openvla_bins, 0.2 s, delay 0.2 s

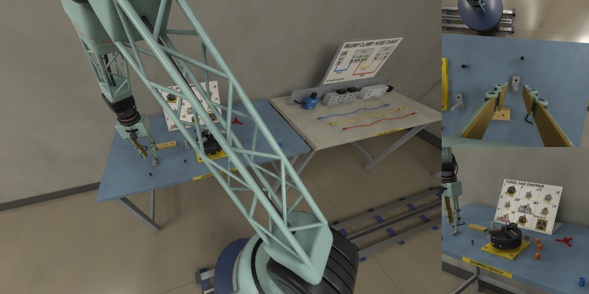R -409 36 847, 1 67 74, -98 15 -13, 44. Camera 745, 0 -67 -74

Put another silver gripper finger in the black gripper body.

128 129 129 128 128 128 64
